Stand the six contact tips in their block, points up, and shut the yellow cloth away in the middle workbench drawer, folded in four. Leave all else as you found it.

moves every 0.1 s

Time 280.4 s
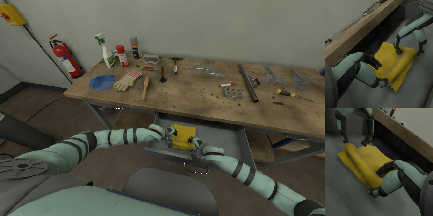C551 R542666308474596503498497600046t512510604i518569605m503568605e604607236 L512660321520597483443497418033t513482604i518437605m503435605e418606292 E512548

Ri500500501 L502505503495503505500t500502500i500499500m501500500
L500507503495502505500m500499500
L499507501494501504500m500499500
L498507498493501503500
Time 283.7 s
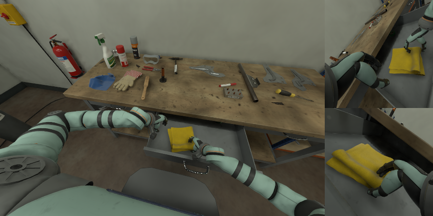C551 R542666307474596503498497600047t512510604i518569605m504569605e605607236 L493628323508599494433501426040t513487604i518434605m504434605e401584302 E512548

L497494502
L499498500
Ri500499500m499501501
hold
R500496500
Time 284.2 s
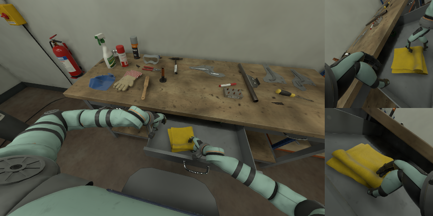C551 R542666307474596503498497600046t512510604i518568606m503569606e604607236 L493627324508600496432503427040t513487604i518434605m504434605e400583302 E512548

R501488499
R503478499501499500500m500501500e510490502
R506468498503499500500e515486500
R509463496504499500500m500499499e517484496
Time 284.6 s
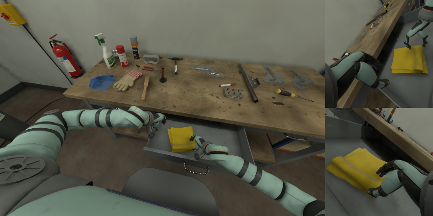C551 R544657307474596504497495600047t512510604i518568606m503570606e609603235 L493627324508600496432503427040t513487604i518434605m504434605e400583301 E512548

R512463493505498499500m500499499e519482493
R515464490506498499500
R517466485508498500500
R518470479509497500500
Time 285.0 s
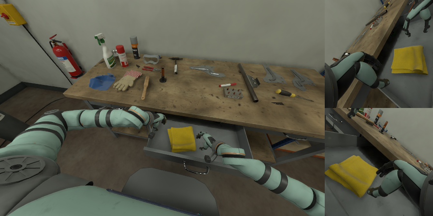C551 R550641303475596513494485599046t512510604i518568606m503569605e617595229 L492627324508600496432503427040t513487604i518434605m504434605e400583301 E512548

R519475474511497499500
R519479470512497499500
R519482468512497500500
R518487467513496500500
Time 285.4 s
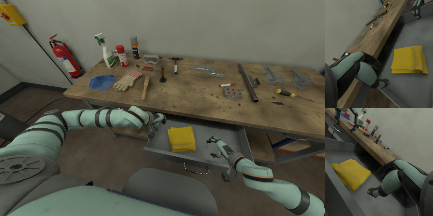C551 R559632291475593528490469594046t512510604i518568606m503569605e624584210 L492627324508600496432503427040t513487604i518434605m504434605e400583302 E512548

R515494465514496499500
R513499462514496499500
R510504461514496499500
R508509461513496499500
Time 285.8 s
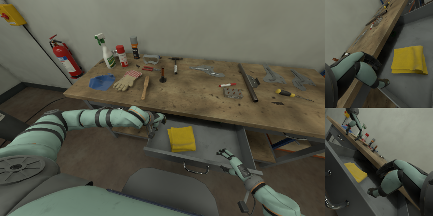C551 R565632276473585545483450585046t512510604i518568606m503569605e615580181 L492627324508600496432503427040t513487604i518434605m504434605e399583302 E512548

R509514460512497498500
R509520463512497498500
R506528473512497498500e419529473
R503534484512497499500
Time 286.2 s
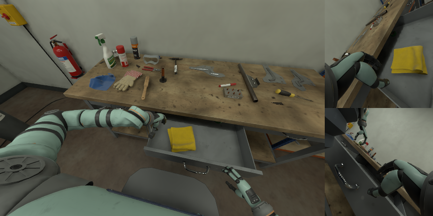C551 R569641262473576559477435573046t512510604i518568606m503569605e580591159 L493627325508600497432503427040t513487604i518434605m504434605e400583303 E512548

R502539494511497499500
R501541501508498500500
R501539506505499500500
R501534508503499499500
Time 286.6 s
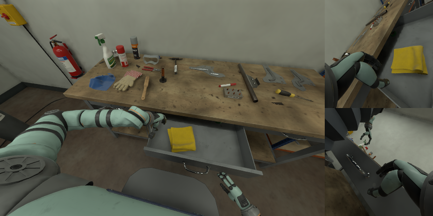C551 R570659261471567568475426562046t512510604i518568606m503569605e570604167 L493627324508600496432503427040t513487604i518434605m504434605e400583302 E512548

R502524506
R502514504
R501506502
hold
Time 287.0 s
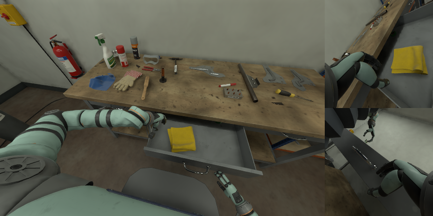C551 R570667264471566569474425561046t512510604i518568606m503569605e571608172 L493627324508600496432503427040t513487604i518434605m504434605e400583302 E512548

hold
R500498502
R501498506
R502499507
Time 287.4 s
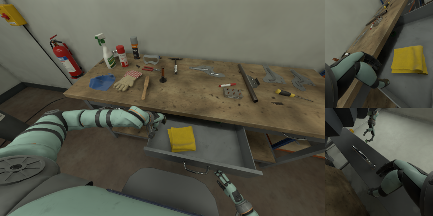C551 R571666265471567569474426562046t512510604i518568606m503569605e571609173 L493627324508600496432503427040t513487604i518434605m504434605e400583302 E512548

R502499507
R501498509501500501500
R502498512
R503500516
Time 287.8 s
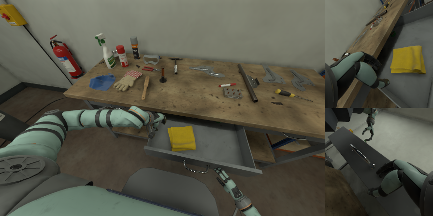C551 R572666269470566569474425561045t512510604i518568606m504566604e572610176 L493627325508600497432503427040t513487604i518434605m504434605e400583303 E512548

R504500519501501500500m499504501
R505500522502501501500m499505502
R506500525502501501500
R506499526502501501500m499506502
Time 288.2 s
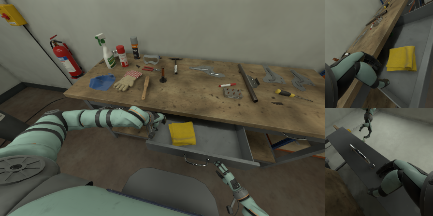C551 R574667278470563572476423559045t512510604i518568606m504567605e574614182 L493627324508600497432503427040t513487604i518434605m504434605e400583302 E512548

R506498527e502510521
R507498527502501501500
R507498527503501501500m498507501
R506498528502501501500m498507500
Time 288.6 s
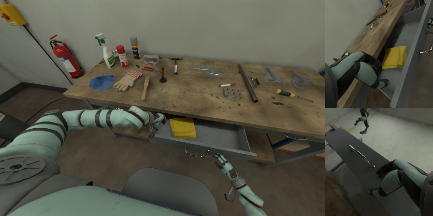C551 R576667289470560574477420556045t512510604i518568606m504566606e575618192 L493627324508600496432503427040t513487604i518434605m504434605e400583302 E512548

R505499529502501501500
R505499528502501501500m498508500
R505499526502501501500
R506499527503501501500m498508501
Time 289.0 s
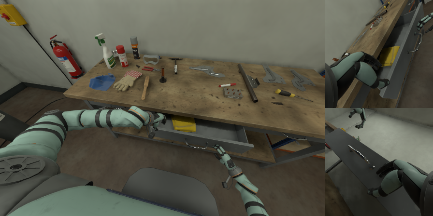C551 R578667301469557576479418553046t512510604i518568606m503568605e577621203 L493627324508600496432503427040t513487604i518434605m504434605e400583302 E512548

R506499528
R507499529502501501500
R507498529502501501500
R506498529502501500500m499507501
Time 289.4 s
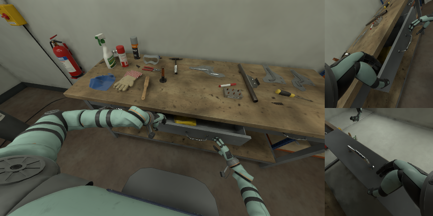C551 R581668313469554579481416550046t512510604i518568606m503569605e579622215 L493627324508600496432503427040t513487604i518434605m504434605e400583302 E512548

R505499529
R505499527
R505499525m499506501
R506499524
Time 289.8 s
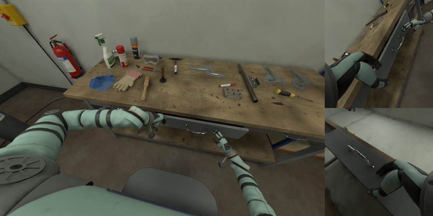C551 R583668324470553579481415549047t512510604i518568606m503571605e580621228 L493627324508600496432503427040t513487604i518434605m504434605e400583302 E512548

R506499523m500504501
R505499522
R504498521
R503498519m499502500
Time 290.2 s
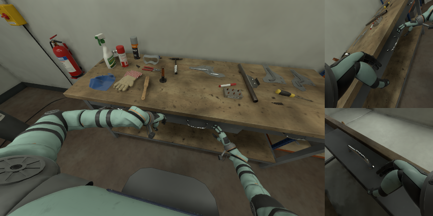C551 R585668334470553579481415549047t512510604i518568606m504571606e582619241 L493627324508600496432503427040t513487604i518434605m504434605e400583302 E512548

R502498516
R502498514m499502500
R502498511
R502498507
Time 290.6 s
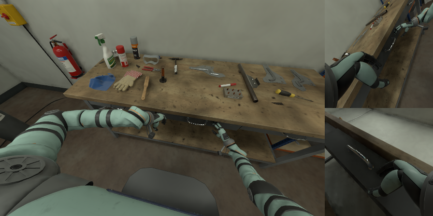C551 R587668339470553579481415549047t512510604i518568606m503570605e582615250 L493627324508600496432503427040t513487604i518434605m504434605e400583302 E512548

Rm500502501
R500498500
Rm500501501
hold
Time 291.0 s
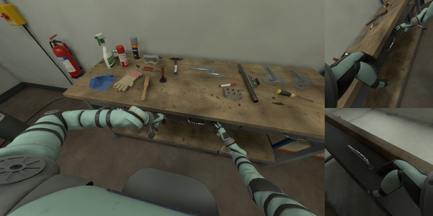C551 R587668340470553579481415549047t512510604i518568606m503570606e582615250 L492627324508600496432503427040t513487604i518434605m504434605e400583301 E512548

hold
R500499502m499500500
R500499505
R500498507m499500500
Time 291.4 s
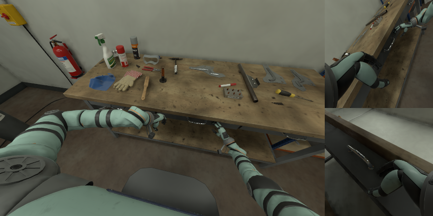C551 R587668341470553579481415549047t512510604i518568606m503570606e582614253 L493627324508600496432503427040t513487604i518434605m504434605e400583302 E512548

R500499507e499491519
R500499505m501500500e499486526
R501498503e499482528
R501496502e500491514
